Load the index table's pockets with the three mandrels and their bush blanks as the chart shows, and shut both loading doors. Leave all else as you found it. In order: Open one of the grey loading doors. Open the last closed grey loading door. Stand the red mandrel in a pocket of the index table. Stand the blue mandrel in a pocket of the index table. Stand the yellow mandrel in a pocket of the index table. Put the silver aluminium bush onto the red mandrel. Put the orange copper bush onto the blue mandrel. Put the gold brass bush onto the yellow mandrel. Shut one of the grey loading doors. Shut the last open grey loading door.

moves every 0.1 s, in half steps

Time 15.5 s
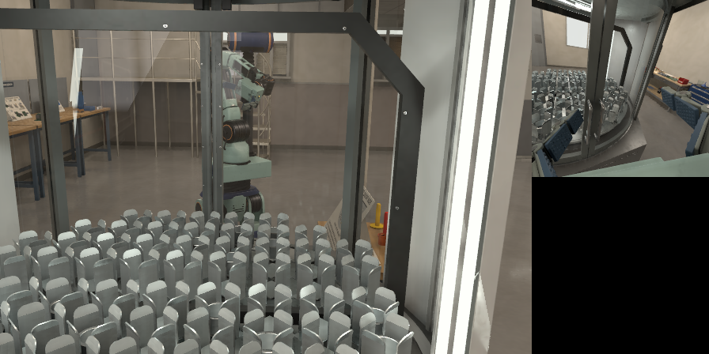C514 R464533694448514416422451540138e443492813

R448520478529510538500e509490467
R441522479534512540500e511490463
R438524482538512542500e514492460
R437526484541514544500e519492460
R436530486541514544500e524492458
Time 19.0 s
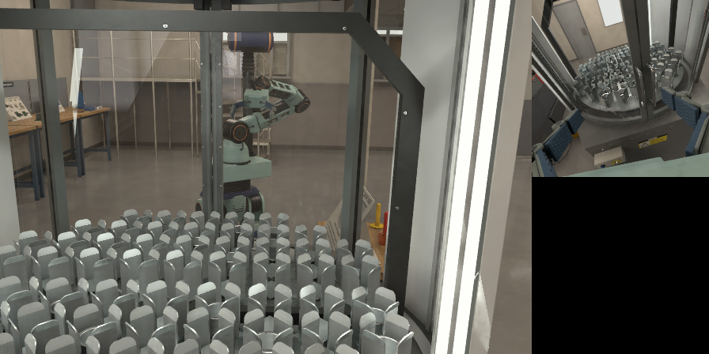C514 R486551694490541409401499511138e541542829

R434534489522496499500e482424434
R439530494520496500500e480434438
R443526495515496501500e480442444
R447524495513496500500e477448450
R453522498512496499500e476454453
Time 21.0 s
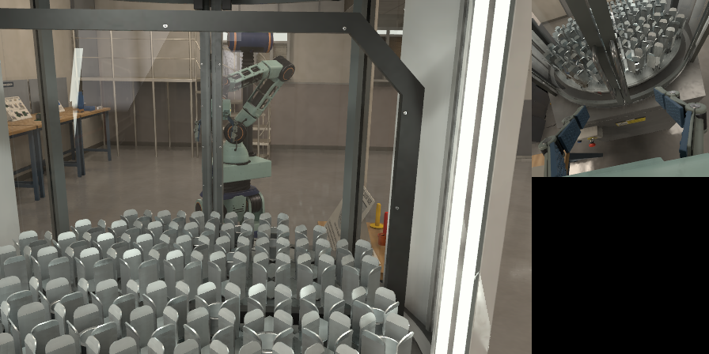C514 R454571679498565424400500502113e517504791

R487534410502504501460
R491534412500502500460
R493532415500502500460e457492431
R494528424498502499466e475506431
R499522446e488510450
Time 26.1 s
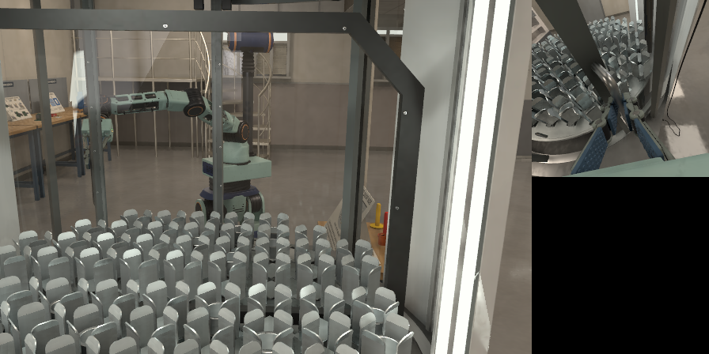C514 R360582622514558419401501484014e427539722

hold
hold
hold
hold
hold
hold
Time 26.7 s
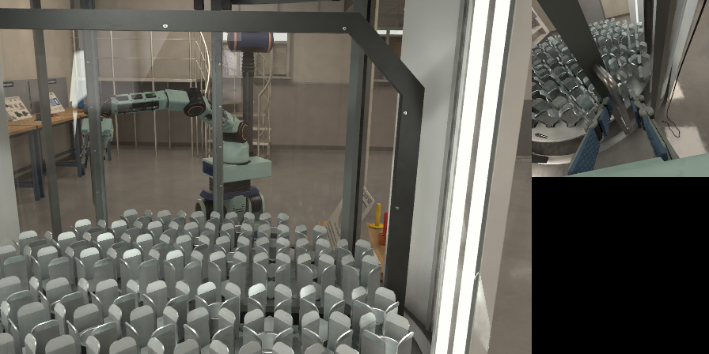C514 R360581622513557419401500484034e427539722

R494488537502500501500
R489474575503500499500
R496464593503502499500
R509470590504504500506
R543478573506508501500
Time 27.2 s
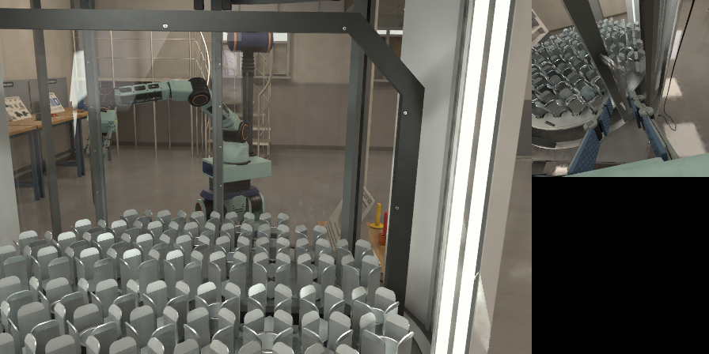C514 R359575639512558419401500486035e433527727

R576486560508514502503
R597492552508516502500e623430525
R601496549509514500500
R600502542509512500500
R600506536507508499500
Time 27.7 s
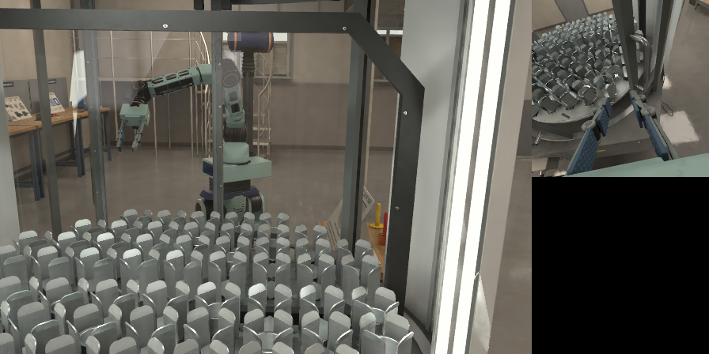C514 R383572654500562422400499499038e464509736

R607510530505506498504e589460559
R605512525e582468561
R607516517e574472563
R606516514503500499500e567478564
R607516512e565484564
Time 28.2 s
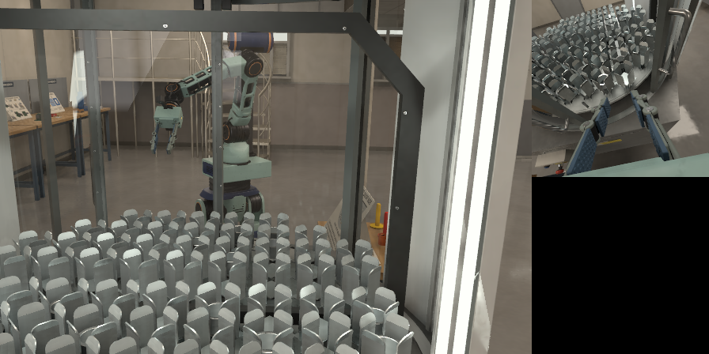C514 R412576661498564423400500503042e485500754

R609516513e567490560
R609512513500498500500e571500555
R609510513e577510553
R609508513e579518553
R610506516503498499504e583526554
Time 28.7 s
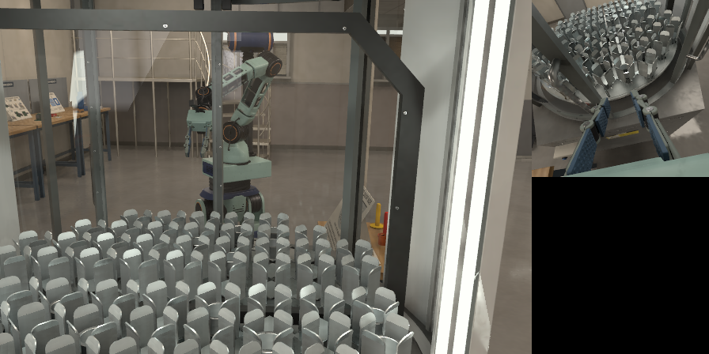C514 R441579665498564423400499502042e506501771

R607504512e578532554
R601504505e566534548
R569512479501498498497e535522514
R535522453e506512474
R509528434e489508444
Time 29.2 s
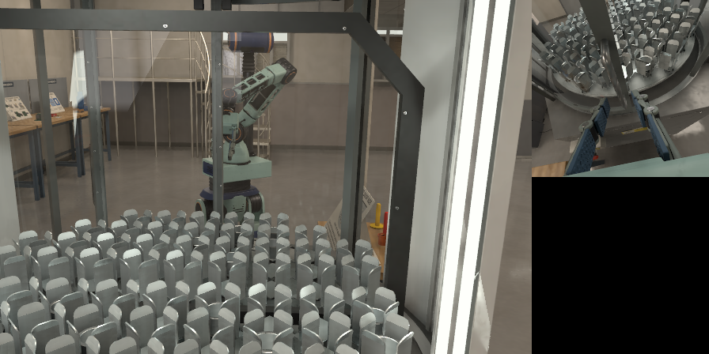C514 R463582663498565424400500502043e520508778

R499528431e487510434
R500520449
R499512469
R500504487
R499500493
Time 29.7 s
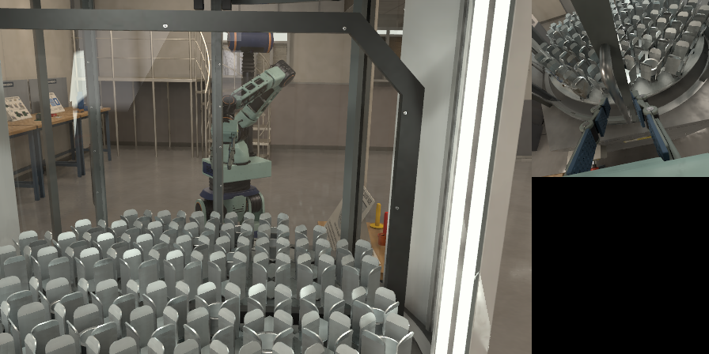C514 R463587651499565424400500501043e518510766

hold
hold
R499500502500500500465
hold
hold
hold
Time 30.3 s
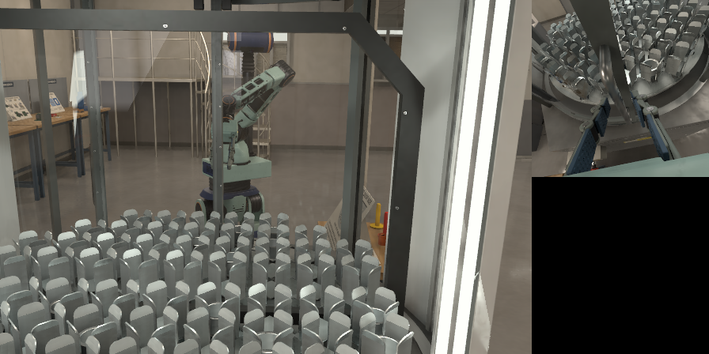C514 R463586650499565424400500501043e518510766

hold
hold
hold
hold
hold
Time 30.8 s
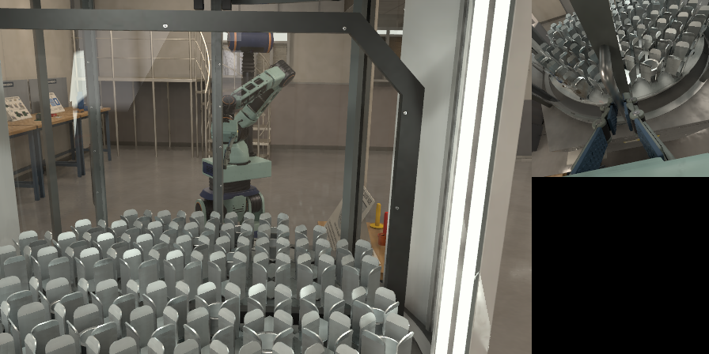C514 R463586650499565424400500501013e518510766

hold
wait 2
R524500496
R553500491500502500500
R591500485500504500500
R620500479500502500500
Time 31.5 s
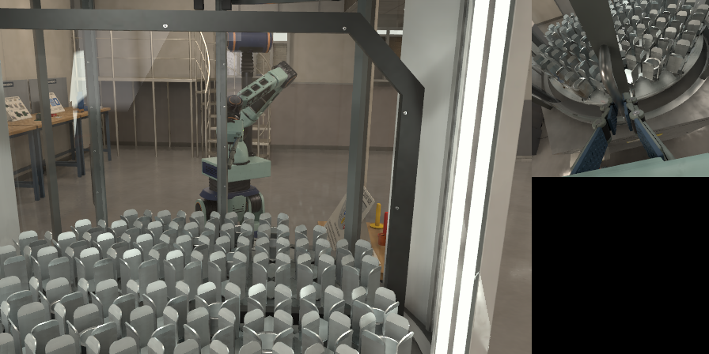C514 R470587650496565424400500506013e522512770

R628500472498500499500e550534534
R620500470498502499500e552542526
R613500467498504499500e549548518
R613498462498504499500e549556509
R613498458498502499500e548566501
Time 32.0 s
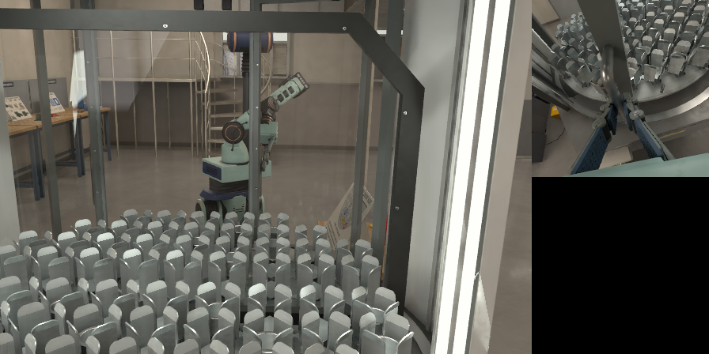C514 R500587643491565424401500511013e536525777

R612498455498502499500
R609496452498504499500
R608496449498504499500
R605496445496502500500
R604496443496502500500
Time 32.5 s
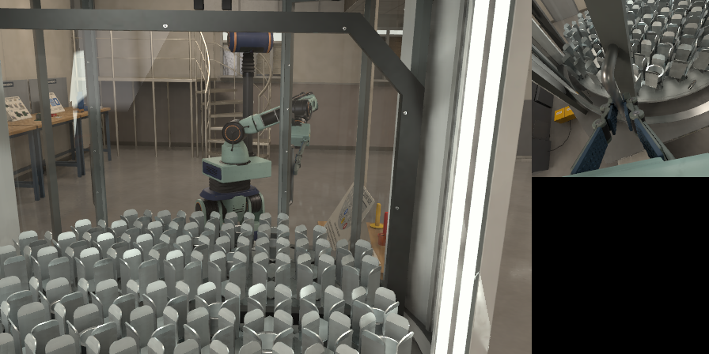C514 R526587632487565425401499517013e546545772

R601496439496504498500
R597496439498504499500
R584496444
R568496454498500499500
R545496470
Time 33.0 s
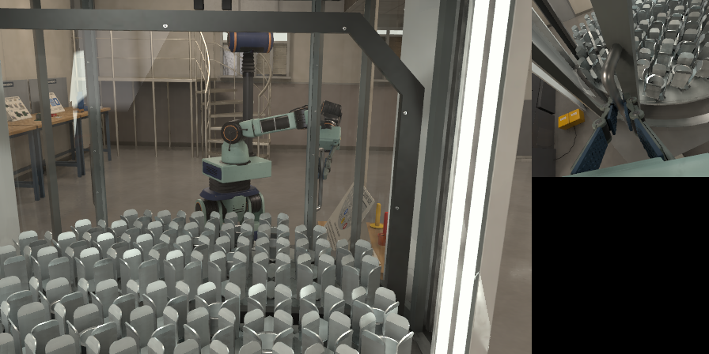C514 R548587618482565426403499523013e544558755

R531496481498498499500
R517496492
hold
hold
R505496503497498501521
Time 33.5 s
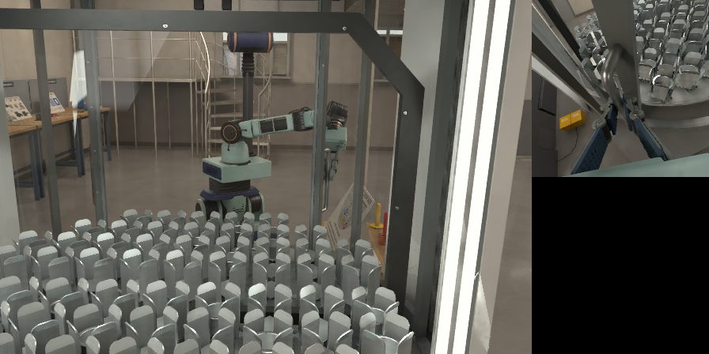C514 R551587615482564426403500523013e542559751

hold
R505498503500498500500
hold
hold
hold
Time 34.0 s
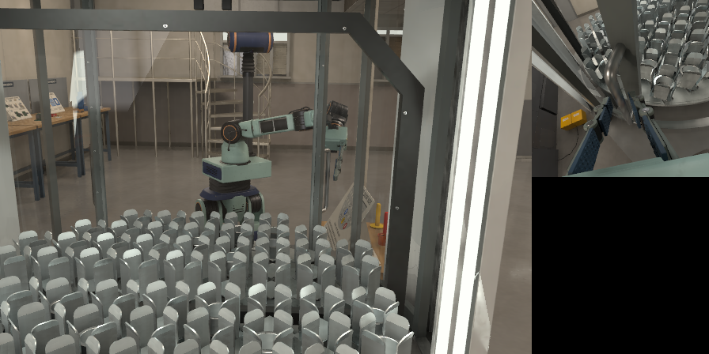C514 R552587615483564425402500522034e542559751

R501498503
R504492520
R509484542
R518474566
R520470580502500501507
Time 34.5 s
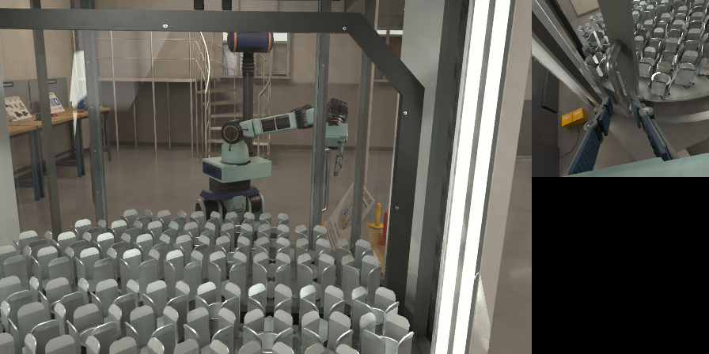C514 R554583624484564425402500522034e546557760

R518478584507492499500
R513490581514482498515
R507498574519476498500
R503506565522472499509
R502512563524472500500
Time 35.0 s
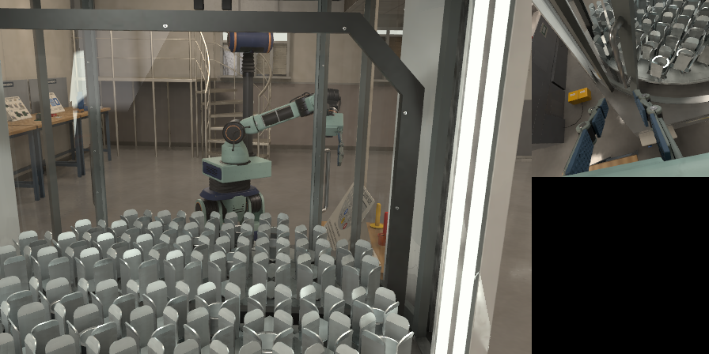C514 R557581645497573432400500504055e547543779

R500514566524472500504
R497520573522472501500e478446534
R494526579522470501500e479454536
R491534584522470504500e477456535
R489538590522470506500
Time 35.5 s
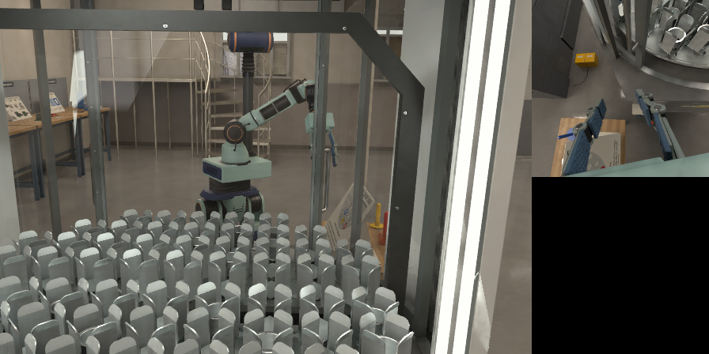C514 R555587665513585449403500476059e540528789

R485542593521470508500
R485544593521472508500
R484546590521472508500
R484546585520472509500
R485540575517476510500
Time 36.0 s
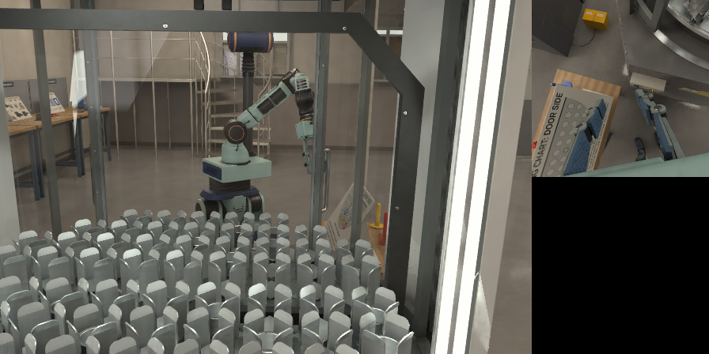C514 R551599690518593469413501450059e533519798

R490532559514480509500
R490522540510486507500e498498508
R493514523507492503500
R497506512504496502500
R500502504
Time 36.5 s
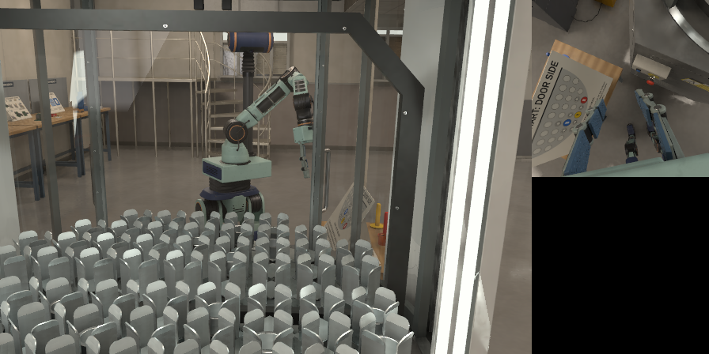C514 R549604700517596479420501440059e532517801

hold
R501500498
hold
hold
B501500502
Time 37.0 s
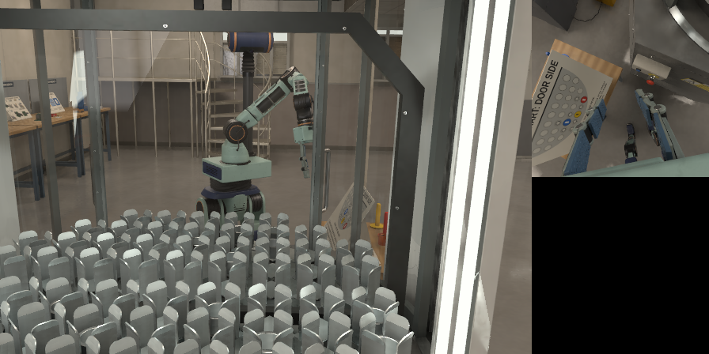C514 R549604700517596479420501440059e532517801

B504497509
B509493520
B514490530
B519487540
B523484549
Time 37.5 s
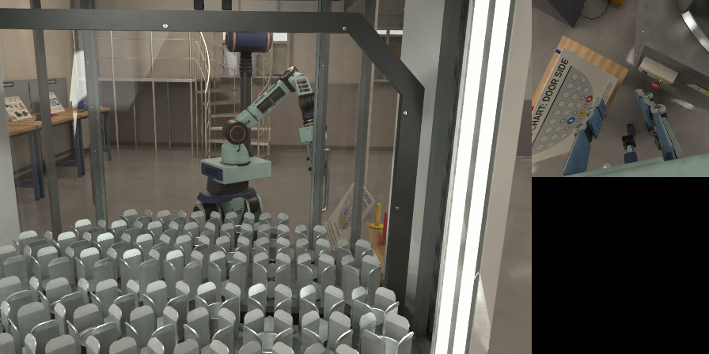C514 R557604701518596480425501433059e531517800

B526482557
B529481564
B532479570
B534477574
B535476577
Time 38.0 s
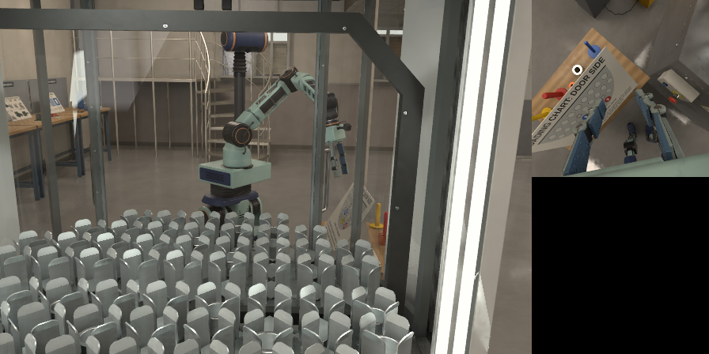C514 R579604708523596485444500417059e530517798

B537476580
B537476580
B536476578
B536476577
B533478572
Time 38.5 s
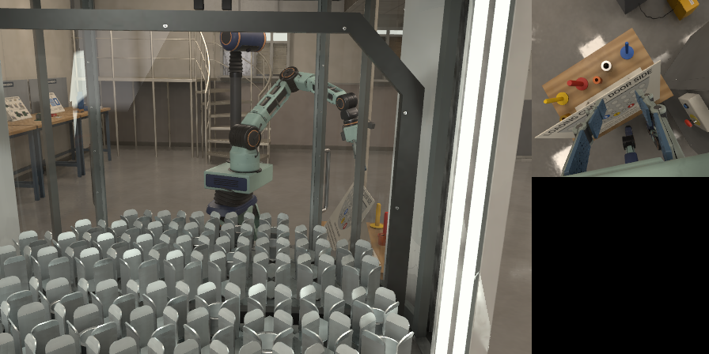C514 R603604723526596493471501404059e530517794

B531480568
B528481561
B525483554
B521486546
B516488537
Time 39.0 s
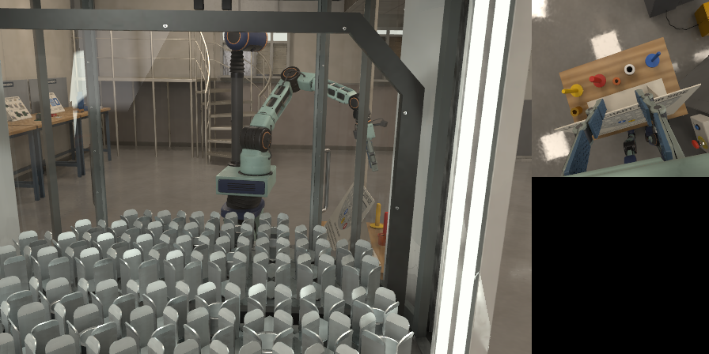C514 R618604739527596499493501400059e530517792

B511491526
B507495515
B503498506
hold
hold
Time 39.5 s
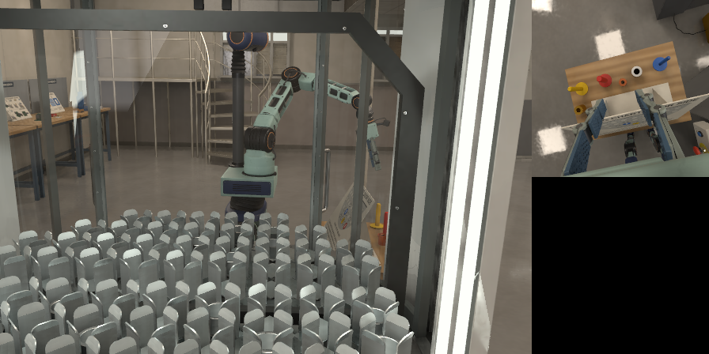C514 R621604744527596500498501400059e531517792

hold
hold
R510516516499508497504
R522534533499518493500
R533552548497526492500
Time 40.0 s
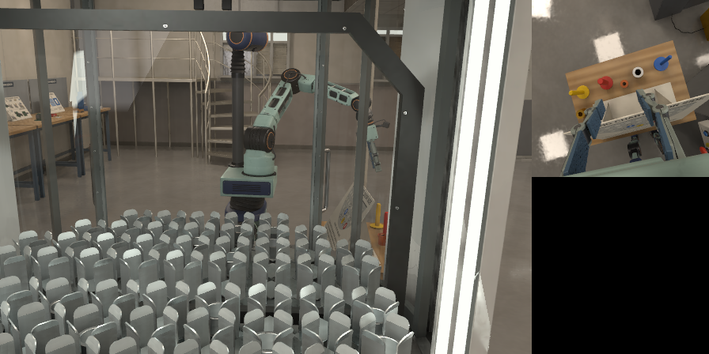C514 R623608747529596498492500400063e530520795

R539558554498534490500
R541556550498536490500
R538552546498538490500
R534550540498538490503
R530548536497536492503
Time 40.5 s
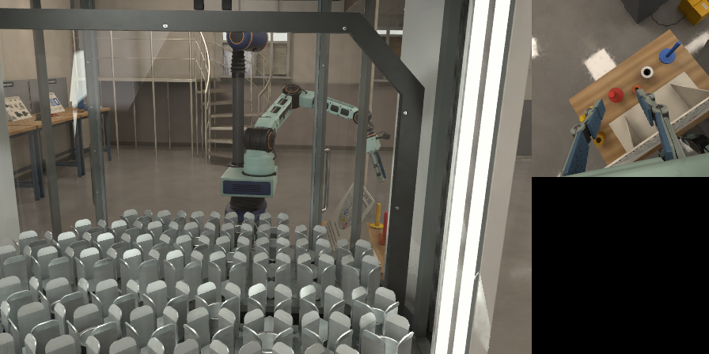C514 R633623760534593485459500409064e532539808

R524550533495536491503
R518550533495536491495
R511554534495538491500
R508554530493536490500
R505558531493536492500
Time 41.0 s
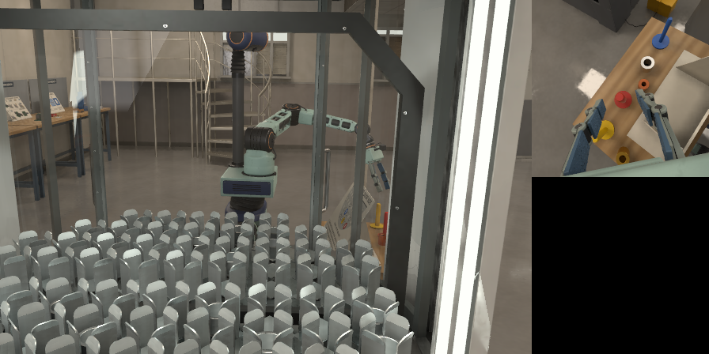C514 R637637768532589468430500429061e531562816

R504560529493536492500
R508556521494530493500
R507550512495524496500
R507540503499516497500
R507528499
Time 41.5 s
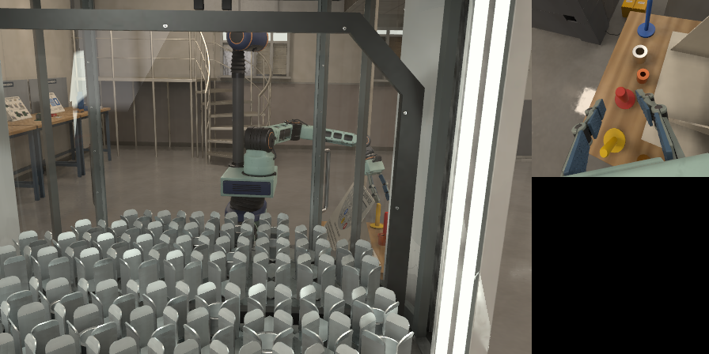C514 R639651773526585455414500449061e534579817

R504514497500502500500
hold
hold
hold
R506524487501498498500e506518496
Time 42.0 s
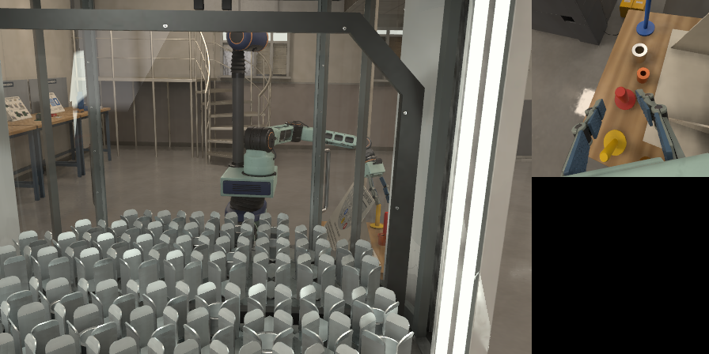C514 R639653773526585454413500450061e534580816

R515550474e513534491
R516562470
R515558474
R508542482
R506528487
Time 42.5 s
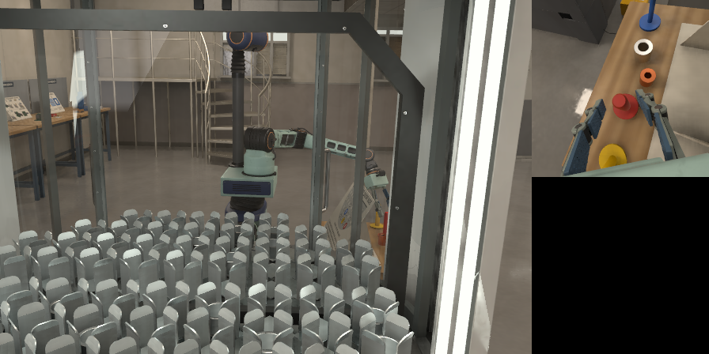C514 R642667766527585455414500449061e539589813

R504514495
R503506499
R500502500
hold
R500500500500500500460
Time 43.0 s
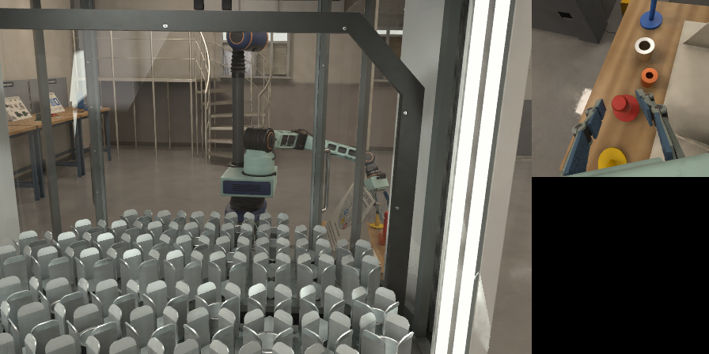C514 R643669765527585455414501449061e540590813

R500500500500500500460
R500500500500500500460
R500500500500500500460
R500500500500500500460
R500500500500500500470
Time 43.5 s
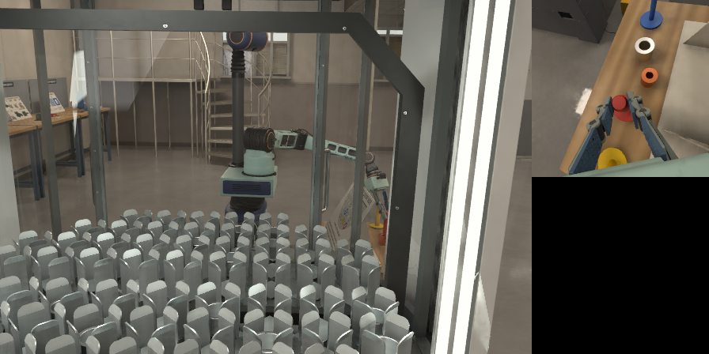C514 R643669765527585455414501449027e540590813

hold
hold
hold
hold
R500484500
R498464499
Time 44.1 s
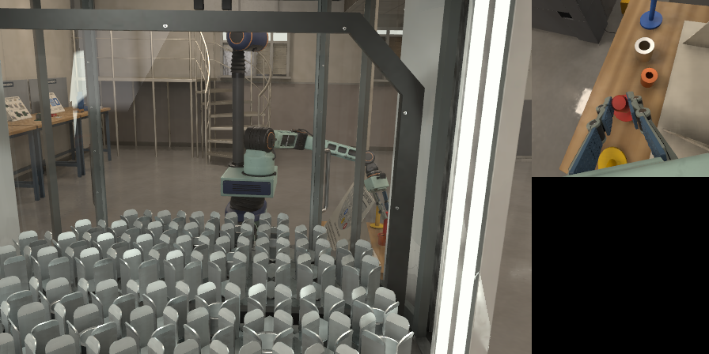C514 R643668765527585455414500449027e540589813

R494432495
R488406492
R483390490
R480388486499502502500
R480390486
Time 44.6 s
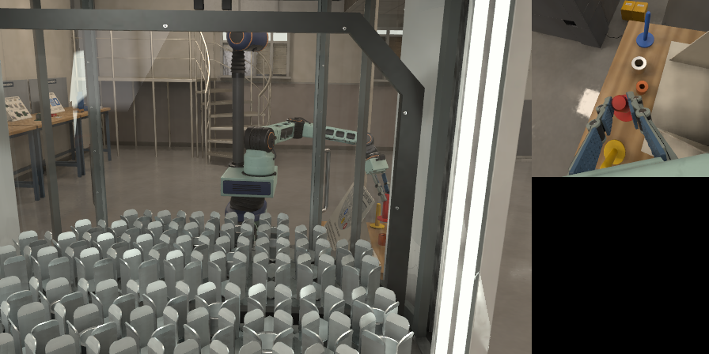C514 R640644763527585455414500449027e536574816

R481390484
R479390484e479448503
R474392481498502499500e481456502
R469398472498504499500e480452500
R462404463498506499500
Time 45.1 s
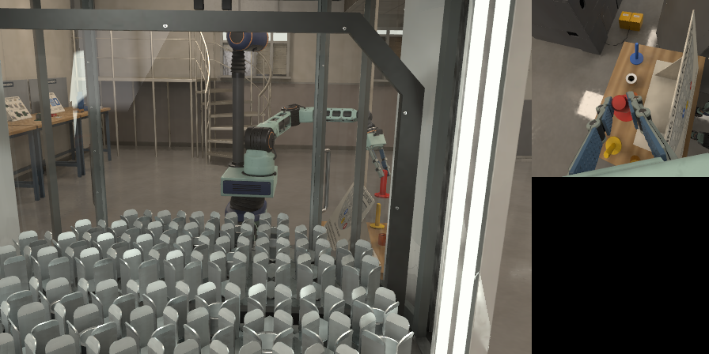C514 R633615758526585455413500451027e531559816

R453414449499508502500
R448428445499508502500
R466458464
R488486488498502499500
hold
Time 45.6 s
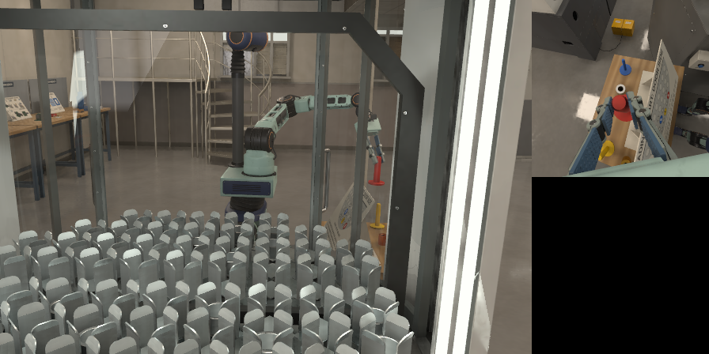C514 R624600748524585454411500455027e527550815

R502500501
R495494496500502500500
R471480467500506500500
R446466437500512500500
R431466421501514498500
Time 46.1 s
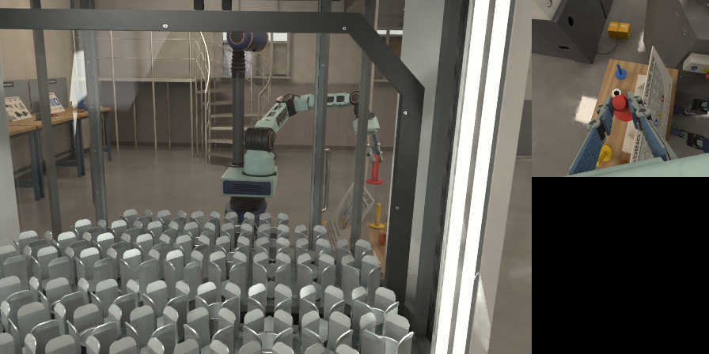C514 R618596741522585452409500459027e525548815

R428472418498514499500
R428478418497516501500
R426478417499518502500
R426478417499518502500
R424480418500518500500
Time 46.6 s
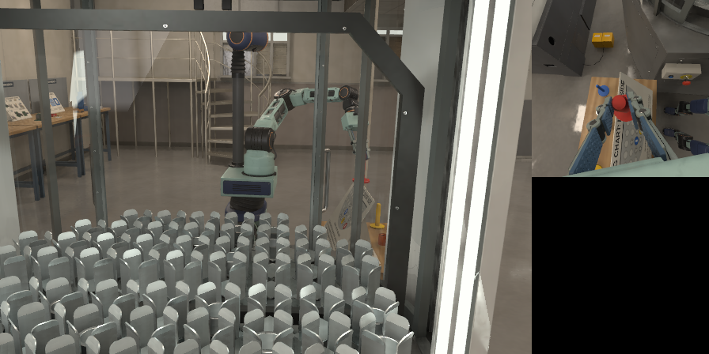C514 R601591720516585450404501471027e524541812

R422482421499520502500
R421484423499522502500
R419486422497524501500
R419488427498524499500
R415488427499526502500
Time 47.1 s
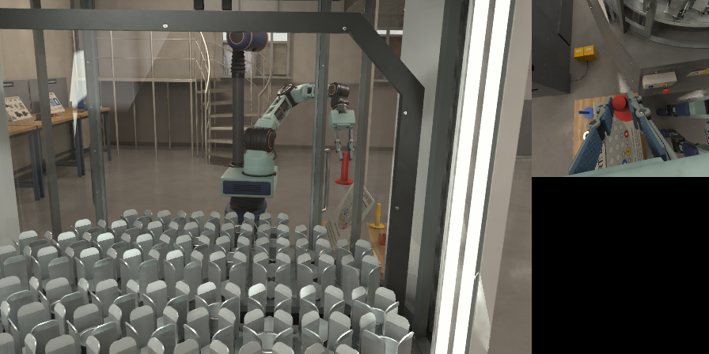C514 R577586697505585448400501493027e529537808

R412488428499528502500
R412490428499528502500
R412492432498530499500
R410492433498532499500
R411494436499532502500
